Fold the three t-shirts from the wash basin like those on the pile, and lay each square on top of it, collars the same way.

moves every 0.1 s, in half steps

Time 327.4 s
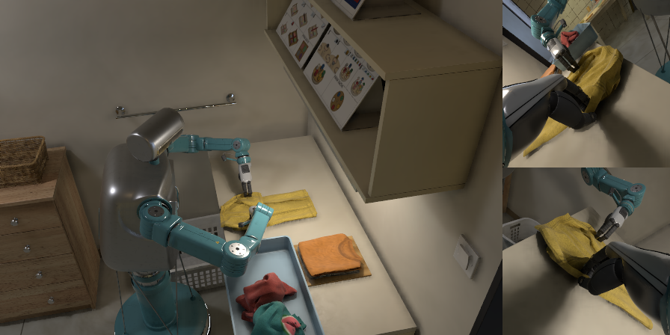C537 R494840601498599511485489598000t516542621i520556624m504559623e478785505 L484840654503599490475511596011t515466624i521440625m504439625e417808712

Rt501506498i500494498m500498500 Lt500495498i500504499m500501499
Lt501488496i500508498m500504498
Lt500498501i500502501m500504500
Ri500493498m500498500 Lt500500501i500498500m500501500
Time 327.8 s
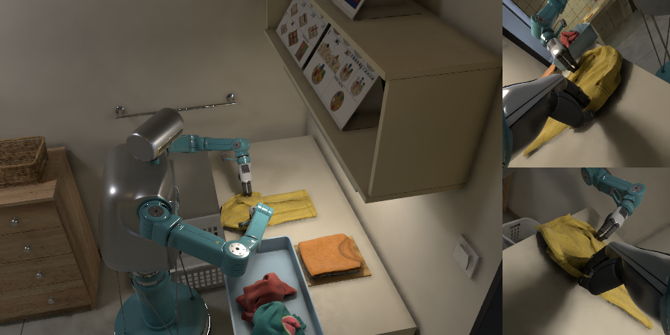C537 R494840601499599511485489598000t516542621i521556624m504558624e478785505 L484840654503599490475511596003t515461623i521444625m504442625e417808712

Rt501507498 Lt501495499i499502499m500502500
Lt501487495i499508497m500505498
Rm500498499
Rt501508497i499492497
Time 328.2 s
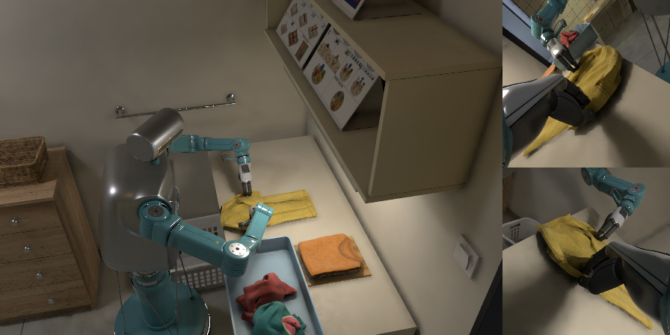C537 R494840601499599511485489598000t516542622i520556624m504557624e478785505 L484840654503599490475511596000t515458622i520445624m504445623e417808712

Rm500497499
hold
hold
Rt501508497
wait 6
R500496500503500501500 L497484497498502501500
R500494500507502501500 L493468492497506499500
R500492500509502501500 L491460489496506500500
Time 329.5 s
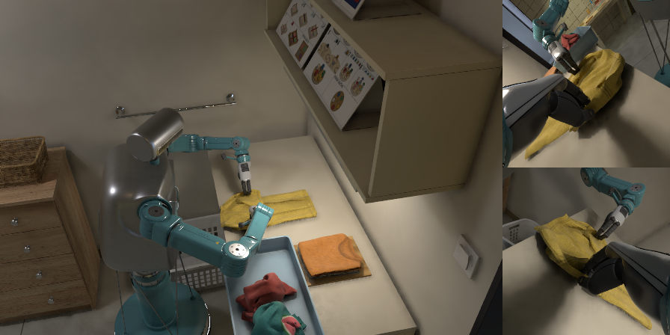C537 R494840601498599512486488598000t516542622i520556624m504557624e478785505 L484838654503599489476511596000t515458622i520445624m504445623e417807712

R498494501509500501500 L490464485496506500500
R498496501507500501500 L489470478496506500500
R500498500507500501500 L489474472496506500500
R500496500507500501500 L487476468496506500500
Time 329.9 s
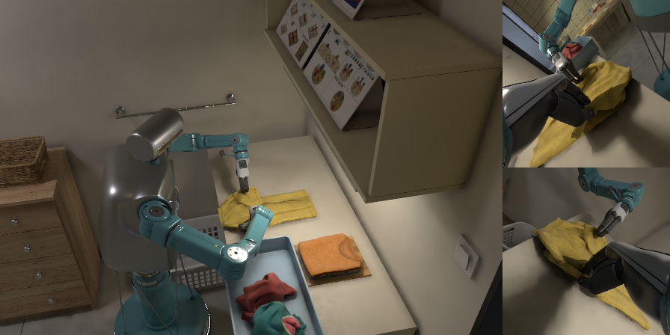C537 R494839601497598519486481597000t516542622i520556624m504557624e477786503 L481830649503599486481515597000t515458622i520445624m504445623e419806712

R500498500507500501500 L487480467497506499500
R500498500507500501500 L486484465497506499500
R500498500 L486488465496506500500
R500498500504500500500 L486494465496508500500
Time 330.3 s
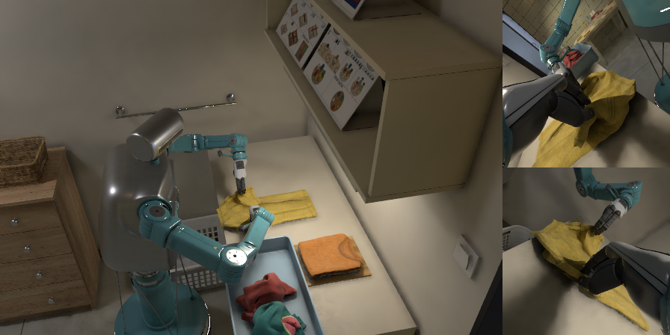C537 R494838601497597523486477596000t516542622i520556624m504557624e476788502 L478826642503599483485517597000t515458622i520445624m504445623e421807711

R500498500507500501500 L488502464496508500500
R500498500507500501500 L488508464496506501500
R500498500507500501500 L486512465496506501500
R500498500506500500500 L487514467497506499500
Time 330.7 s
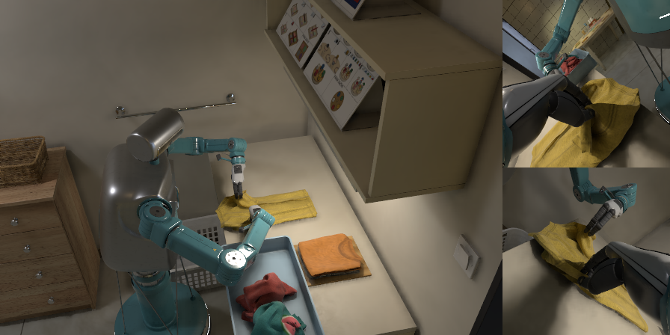C537 R494837602496596528486472595000t516542622i520556624m504557624e475790501 L475827634501598481490520598000t515458622i520445624m504445623e423810708

R499500498506500500500 L489516468497506499500
R500500500504500500500 L491520467497506499500
L491526467498506501500
R500500500 L490532470500504500500
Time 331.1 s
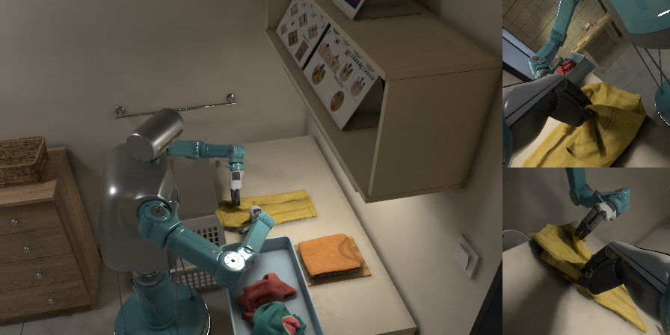C537 R494837602496595531487469594000t516542622i520556624m504557624e474791500 L474831628501598479494521598000t515458622i520445624m504446623e424813705

L491530471500504500500
L494520481
hold
hold
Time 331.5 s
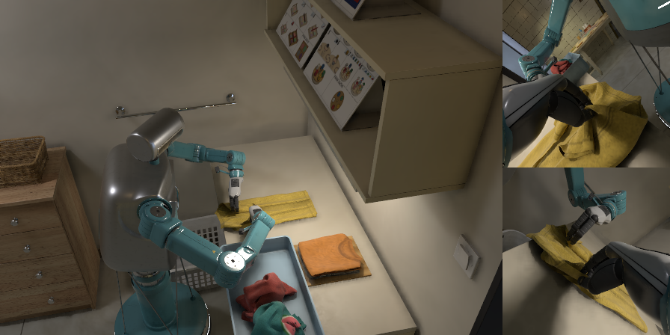C537 R494837602496595530487469594000t516542622i520556624m504557624e474791500 L472836623501598479496521598000t515458622i520445624m504446623e424815702

hold
L502504499
L503506497
L500506496t501495498i500505498m500500501
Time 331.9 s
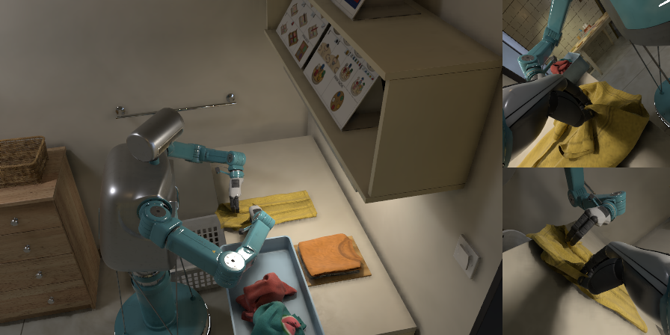C537 R494837602496595530487469594000t516542622i520556624m504557624e474791500 L472837623501598479496521598000t515458622i520445624m504446623e424816702

Lt500503501i500499500m500496501
L501500497t500510502i501494501m500493502
L503498497m500494501
L502496495t500512502i500491501m500492501
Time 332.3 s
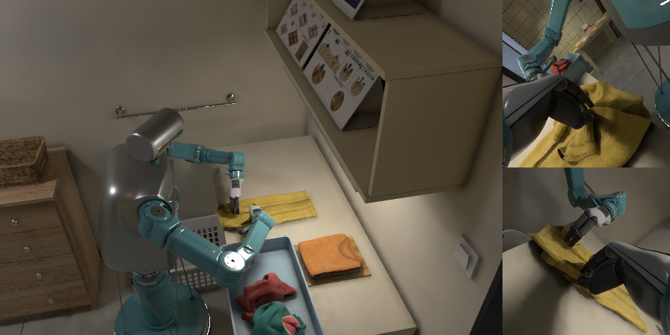C537 R494837602496595530487469594000t516542622i520556624m504557624e474791500 L473837622501598479496521598010t515465624i521440625m504440625e424816702

L500494496t500505501i500497500m500498500
L499484496500498500500t500505500i500495500m500495500
L499474496500494500500t500501500i500499500m500499500
L498468501502492499500t500503500i500496500m500496500
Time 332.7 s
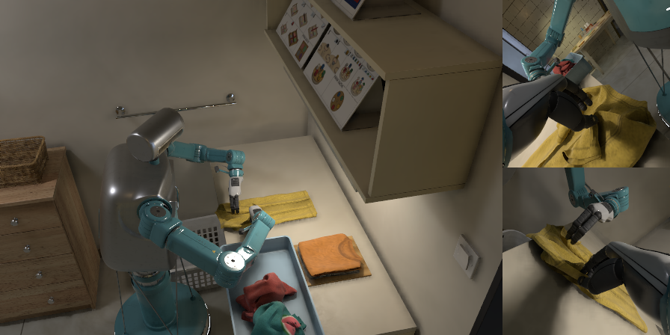C537 R494837602496595530487469594000t516542622i520556624m504557624e474791500 L472834622501598479495521598021t515471624i521435625m504435625e425815702

R500498500 L497464508502490499500i500498500m500498500
R499492503498500501500 L492458523502482499500t500503500i500497500m500497500
R497486503496500500500 L489454537503474501500
R495482504496500500500 L486454546503470501500t500503500i500498500m500498500
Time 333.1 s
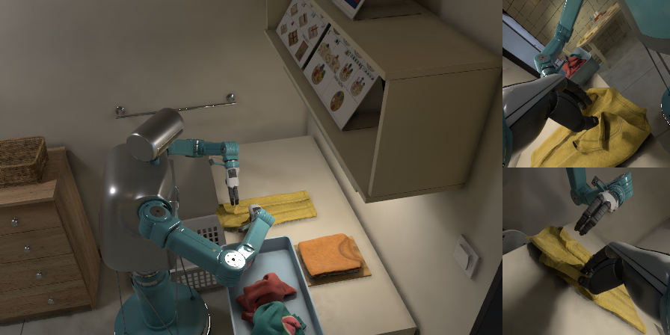C537 R493836602496596529487471595000t516542622i520556624m504557624e474790500 L471825626504598481482519597027t515474624i521432625m504432625e423811706

R493480505496498500500 L487456553504470500500i500498500m500498500
R490480508496498500500 L485466558505468502500t500502500i500498500m500498500
R489480511496498500500e510476509 L483476565505468502500t500502500i500498500m500498500
R486480514496498500500 L481484566503466503500
